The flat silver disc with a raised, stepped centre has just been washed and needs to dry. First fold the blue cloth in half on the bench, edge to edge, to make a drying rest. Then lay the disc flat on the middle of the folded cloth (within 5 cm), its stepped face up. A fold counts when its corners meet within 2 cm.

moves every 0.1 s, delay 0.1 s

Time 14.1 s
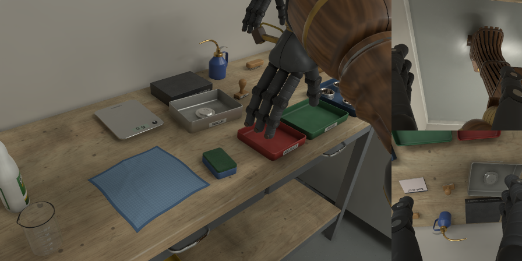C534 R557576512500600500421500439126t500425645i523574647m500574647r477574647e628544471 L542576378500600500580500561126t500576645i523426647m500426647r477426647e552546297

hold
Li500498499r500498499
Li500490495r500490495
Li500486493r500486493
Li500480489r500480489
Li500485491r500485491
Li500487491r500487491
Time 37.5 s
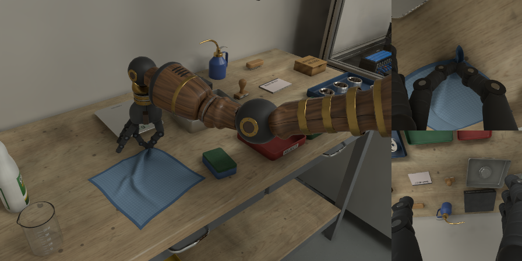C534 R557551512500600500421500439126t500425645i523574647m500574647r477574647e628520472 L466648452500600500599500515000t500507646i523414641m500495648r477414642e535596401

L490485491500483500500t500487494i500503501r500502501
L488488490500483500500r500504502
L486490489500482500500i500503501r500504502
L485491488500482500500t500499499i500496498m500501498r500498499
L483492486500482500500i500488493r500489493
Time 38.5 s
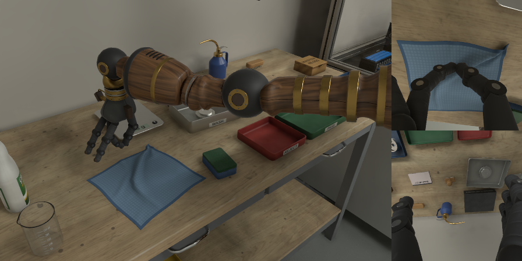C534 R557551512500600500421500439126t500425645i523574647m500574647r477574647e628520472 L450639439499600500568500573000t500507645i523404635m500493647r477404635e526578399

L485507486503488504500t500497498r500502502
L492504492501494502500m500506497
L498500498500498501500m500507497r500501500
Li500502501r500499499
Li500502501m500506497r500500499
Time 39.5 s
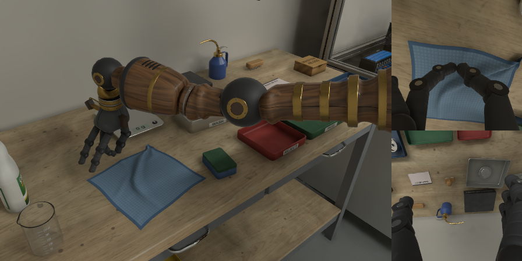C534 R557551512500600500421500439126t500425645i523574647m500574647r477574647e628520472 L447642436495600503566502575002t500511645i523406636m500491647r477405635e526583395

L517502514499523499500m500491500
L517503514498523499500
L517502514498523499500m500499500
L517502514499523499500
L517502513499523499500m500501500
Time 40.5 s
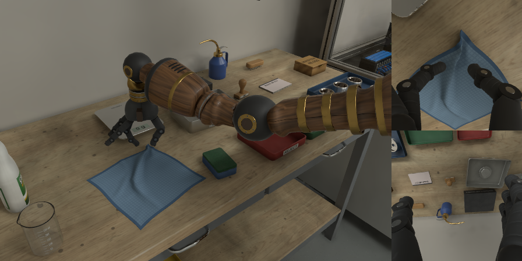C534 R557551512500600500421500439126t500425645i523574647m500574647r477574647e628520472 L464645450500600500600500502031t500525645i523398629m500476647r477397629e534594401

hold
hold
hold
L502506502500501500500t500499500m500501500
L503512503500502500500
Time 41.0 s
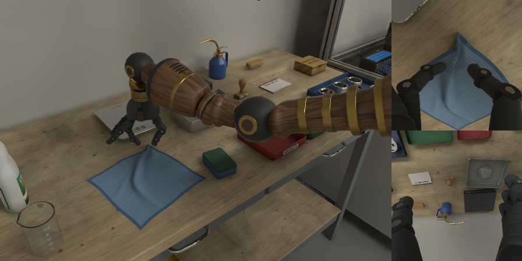C534 R557551512500600500421500439126t500425645i523574647m500574647r477574647e628520472 L465645451500600500600500498031t500525645i523398629m500477647r477397629e534595401

L502513502
L501511501
L501510501
L501509500
L500504500
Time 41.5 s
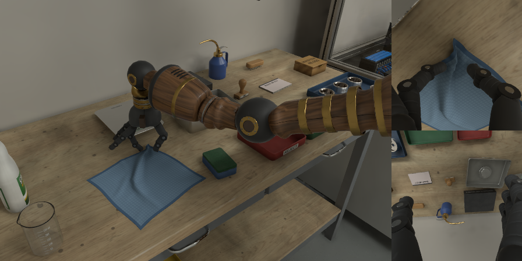C534 R557551512500600500421500439126t500425645i523574647m500574647r477574647e628520472 L466652452500600500600500496029t500524645i523398629m500477647r477397629e535596402

hold
hold
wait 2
Lt500496500m500505500
hold
Lt500495500m500505500
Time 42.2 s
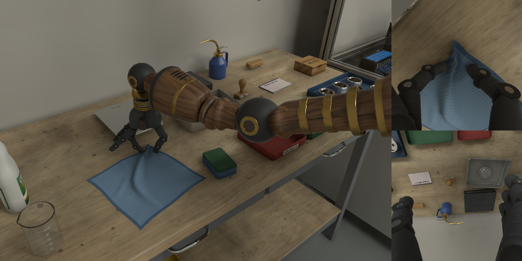C534 R557551512500600500421500439126t500425645i523574647m500574647r477574647e628520472 L466653452500600500600500496026t500523645i523398629m500479647r477397629e535596402

Lt500495500m500505500
Lm500505500
Lt500496500m500505500
Lt500496500m500505500
Lt500496500m500505500
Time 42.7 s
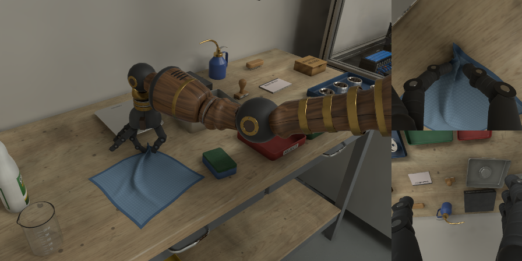C534 R557551512500600500421500439126t500425645i523574647m500574647r477574647e628520472 L466653452500600500600500496014t500518645i523398629m500486647r477397629e535596402

Lt500496500m500505500
Lt500496500m500505500
Lt500496500m500505500
Lt500496500m500505500
Lt500496500m500505500
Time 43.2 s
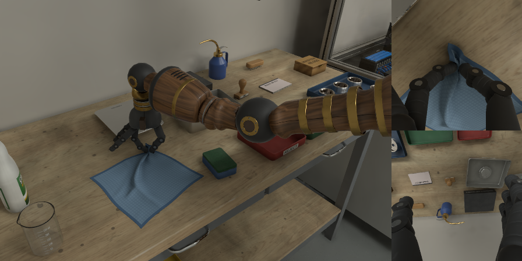C534 R557551512500600500421500439126t500425645i523574647m500574647r477574647e628520472 L466653452500600500600500496001t500512645i523398629m500493647r477397629e535596402

Lt500495500m500506500
Lm500502499
Lt500496498m500507497
Lt500491496i500504503m500514494r500503502
Lt500488494i500506505m500520490r500506505
Lt500487494i500506505m500520490r500506505
Li500506505r500506505
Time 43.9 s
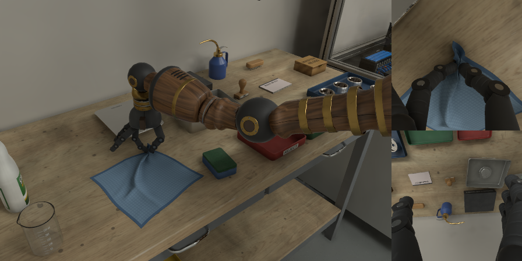C534 R557551512500600500421500439126t500425645i523574647m500574647r477574647e628520472 L466653452500600500600500496000t500512646i523401632m500494648r477400631e535596402

Li500506505r500506505
Li500507505r500507505
Li500507504r500507505
L500500500i500507504
L499492499500496500500i500507504r500505503
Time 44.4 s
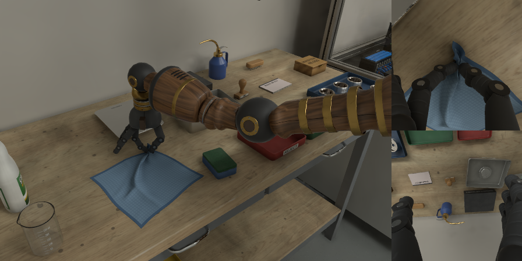C534 R557551512500600500421500439126t500425645i523574647m500574647r477574647e628520472 L466653452500600500600500496000t500511646i523410639m500494647r477409639e535596402

L497484497500490500500i500507504r500503502
L495480496500487500500i500507504
L495482494500486500500r500502501
L494485493500484500500i500504502r500501500
L492487493500482500500
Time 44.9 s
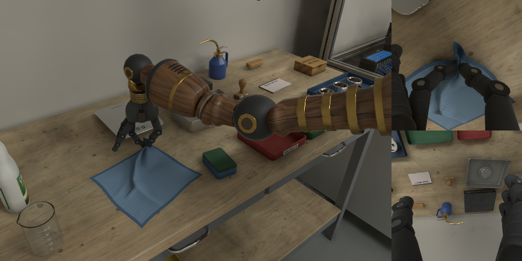C534 R557551512500600500421500439126t500425645i523574647m500574647r477574647e628520472 L464646450500600500599500514000t500511646i523420644m500494647r477414642e534594401

L491488493500481500500i500501500r500502501
L490490492500481500500i500501500r500504502
L488491490500481500500
L486493488500482500500
L485495486500482500500r500503501
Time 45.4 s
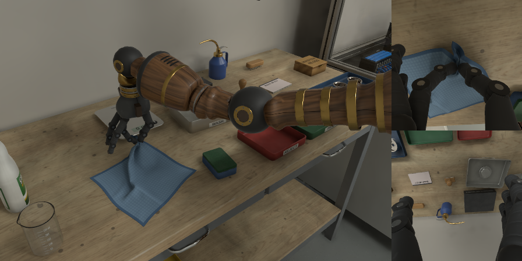C534 R557551512500600500421500439126t500425645i523574647m500574647r477574647e628520472 L458640446500600500588500548000t500511645i523422645m500494647r477418643e530588400

L483497485500481500500
L482501483501481501500r500502501
L482504483501482503500r500502501
L483508483502483504500
L484508485502485504500
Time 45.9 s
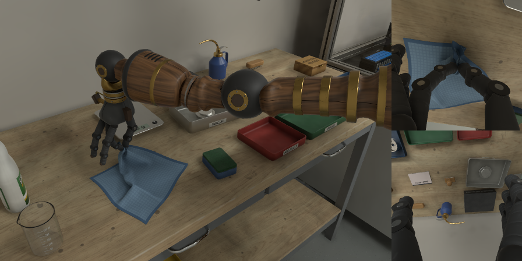C534 R557551512500600500421500439126t500425645i523574647m500574647r477574647e628520472 L449640438499600500565501576000t500511645i523423645m500494647r477421645e526578398

L491505491501492502500
L497500497501497501500
hold
hold
hold
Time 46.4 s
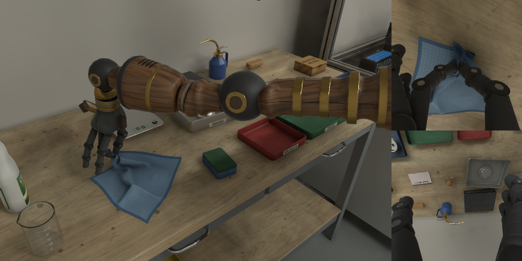C534 R557551512500600500421500439126t500425645i523574647m500574647r477574647e628520472 L444642433495600502553501585000t500511645i523423645m500494647r477422645e525578395

hold
L496507496500497501500
L493513492501493502500
L492513491502492503500
L492513491502494503500
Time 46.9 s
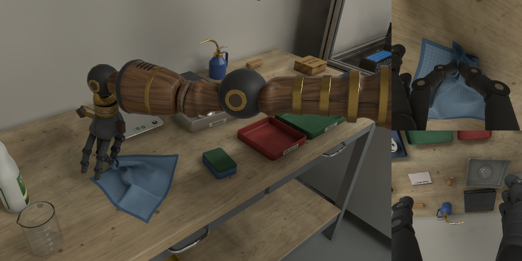C534 R557551512500600500421500439126t500425645i523574647m500574647r477574647e628520472 L442646431493600503548501588000t500511645i523423645m500494647r477422645e524577395

L494512492502495503500
L495510494501496502500
L497506496
hold
L501500500500500501500
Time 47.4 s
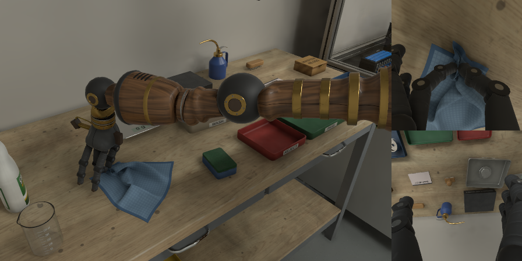C534 R557551512500600500421500439126t500425645i523574647m500574647r477574647e628520472 L439651428489599504541500591000t500511645i523423645m500494647r477422645e524578393

hold
L500500499
hold
hold
hold
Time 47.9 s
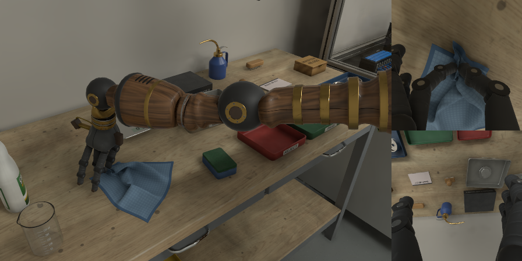C534 R557551512500600500421500439126t500425645i523574647m500574647r477574647e628520472 L439651428488599504541501591000t500511645i523423645m500494647r477422645e524582392

hold
Lt500494497i500493497m500511494r500494497
Lt500505499i500484491m500495498r500486492
Lt500513499m500484499r500477485
Lt500514500i500487491m500482500
Li500488491
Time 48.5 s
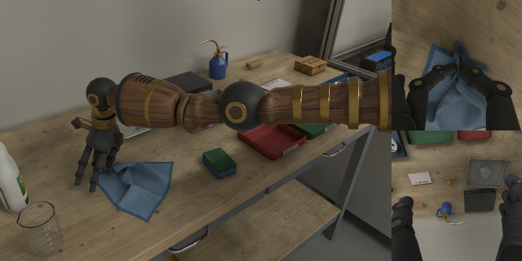C534 R557551512500600500421500439126t500425645i523574647m500574647r477574647e628520472 L439651428488599505541501591006t500514645i523410639m500490646r477410639e524582392

Lm500493500r500495496
Lt500502500i500494495m500498500
Li500497497
hold
Li500499499
hold
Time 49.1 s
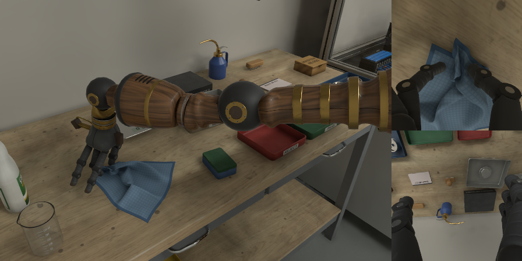C534 R557551512500600500421500439126t500425645i523574647m500574647r477574647e628520472 L439651428488599504541501591031t500525645i523398629m500476647r477398629e524582392

hold
L499492501
L498483502500500499500
L499476502
L500474501499500499500
L500477499
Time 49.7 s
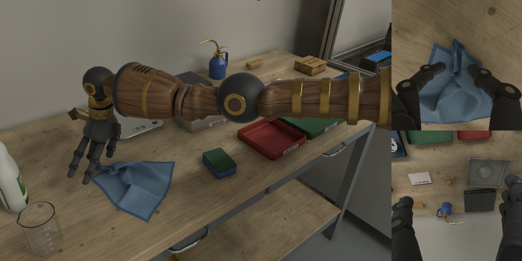C534 R557551512500600500421500439126t500425645i523574647m500574647r477574647e628520472 L439643429489599504542501591031t500525645i523398629m500476647r477398629e524578393

L500479500500500499500
L501488500
L500495500500500499500
hold
hold
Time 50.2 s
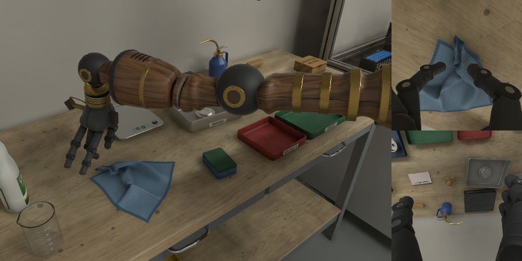C534 R557551512500600500421500439126t500425645i523574647m500574647r477574647e628520472 L438636429491600504541500591031t500525645i523398629m500476647r477398629e523574393

hold
Lt500507502m500493502
Lt500524505m500477504
Lt500541503m500460502
Lt500541499m500458498
Lt500532496m500470496
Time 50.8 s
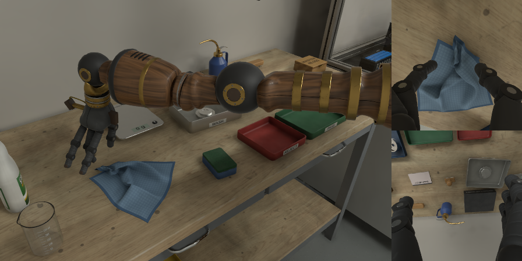C534 R557551512500600500421500439126t500425645i523574647m500574647r477574647e628520472 L439636429491600504541500591069t500543650i523398629m500456651r477398629e523573393

Lt500520495
hold
Lt500504498
L501500500500502500500t500497499m500504499
L506500501499510500500t500489499m500512499
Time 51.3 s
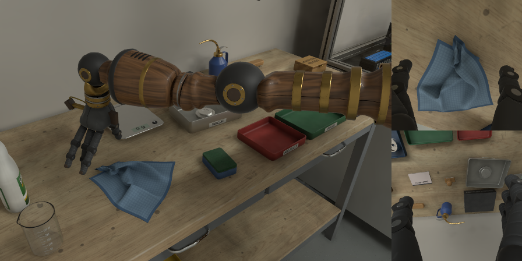C534 R557551512500600500421500439126t500425645i523574647m500574647r477574647e628520472 L439636429491600504541500591126t500575646i523398629m500426647r477398629e523573393

L511500502498520500500t500489499
L514501502498525500500t500490499m500511499
L515500503499527499500t500492500m500512500
L515500503499528499500t500493500m500513500
L515500503498528499500t500494500m500513500
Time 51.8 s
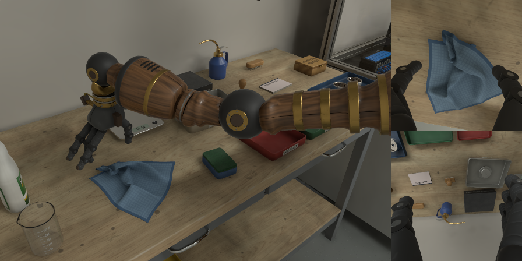C534 R557551512500600500421500439126t500425645i523574647m500574647r477574647e628520472 L444637430493600504571502570101t500562645i523398629m500443646r477398629e525586390

L516501503498528499500t500494500m500513496
L516500503498528499500t500493499m500513490
L515500503498528499500t500492500m500514485
L515500503498528499500t500491499m500511488
L515500503498528499500t500490496m500510493
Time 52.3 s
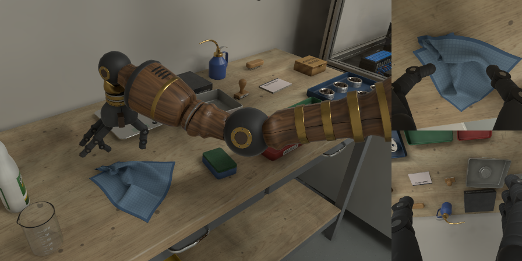C534 R557551512500600500421500439126t500425645i523574647m500574647r477574647e628520472 L453637432496600504597503522070t500553645i523398629m500465637r477398629e528595387

L515500503498528499500t500490493m500510498
L515501503498528499500t500490490m500505500
L515502503498528499500t500487487m500505500
L514502503498528499500t500489490
L514502503499527499500t500491494
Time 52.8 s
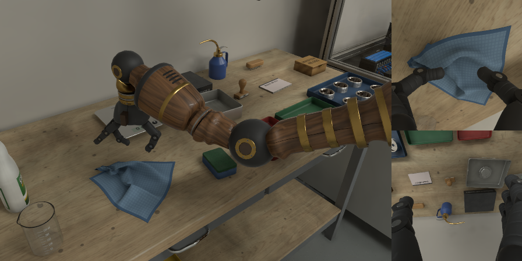C534 R557551512500600500421500439126t500425645i523574647m500574647r477574647e628520472 L461637434498600501595502468042t500536635i523398629m500476631r477398629e531601386

L513502503499527499500t500494498
L512502503499528499500t500494500
L511503502500528499500t500495500m500501499
L510503502500528500500t500494499i500501501m500504498r500501501
L510504502500528500500t500497500i500500501m500501500r500500499
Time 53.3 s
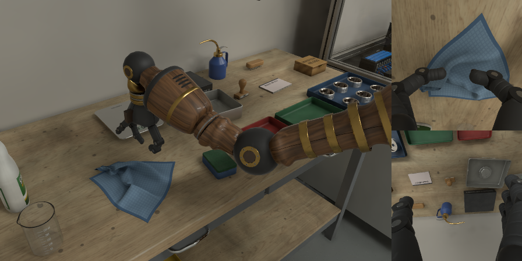C534 R557551512500600500421500439126t500425645i523574647m500574647r477574647e628520472 L468639435500600500565500424029t500525629i523398629m500479630r477398629e533605385

L510504502500528500500t500499499i500501501m500503499r500501500
L510504501500528500500t500500501i500499500m500498501r500499499
L510504502500528500500r500496496
L510504502500528500500r500496496
L510505502500528500500r500496497
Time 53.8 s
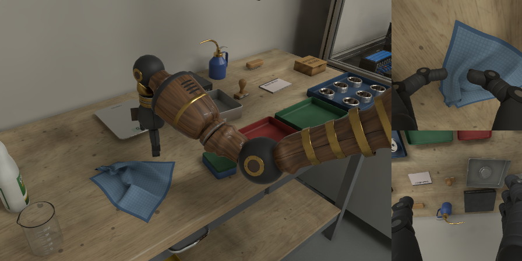C534 R557551512500600500421500439126t500425645i523574647m500574647r477574647e628520472 L473641436500600501516501401025t500523629i523397629m500480630r477400632e536610384

L510505502500528500500r500498498
L510505502501528500500r500497497
L510504502501528501500r500499499
L510504501500528501500
L510504501500528501500
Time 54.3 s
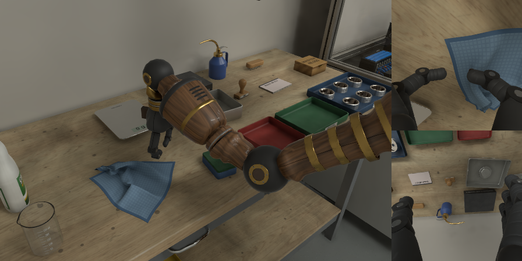C534 R557551512500600500421500439126t500425645i523574647m500574647r477574647e628520472 L479644438499600502462501407026t500523629i523397629m500479630r477398629e539614382

L510504502501527501500
L507503502500519501500
L503501501500508501500
hold
hold
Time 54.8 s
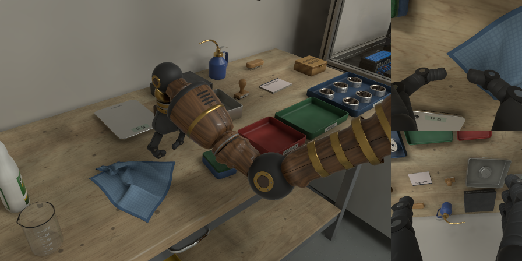C534 R557551512500600500421500439126t500425645i523574647m500574647r477574647e628520472 L483646439498600503430500429026t500523629i523397629m500479630r477397629e541617381

L503510500499499498500
L506520501498498497500
L506520501
L504515500
L502513500
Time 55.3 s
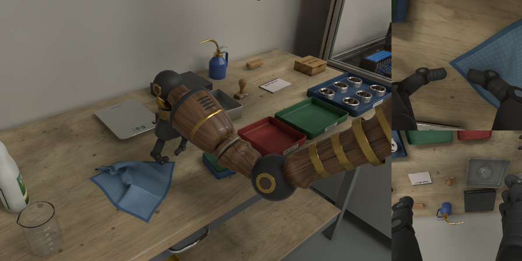C534 R557551512500600500421500439126t500425645i523574647m500574647r477574647e628520472 L485653439501600501431501428026t500523629i523397629m500479630r477397629e543619381

L501511500
L500507500
L500502500
hold
hold
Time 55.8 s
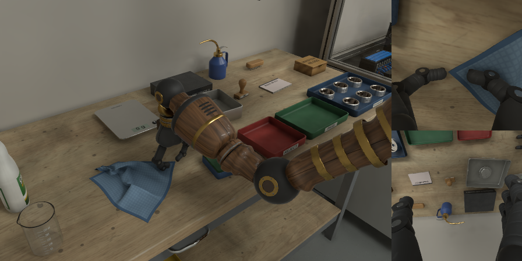C534 R557551512500600500421500439126t500425645i523574647m500574647r477574647e628520472 L485657439500600501431501428026t500523629i523397629m500479630r477397629e544620381

L499501499t500496500m500505500
L499501498
L498501498t500496500
L498500497m500505500
L498500497t500498501
L498500497t500498500m500505500
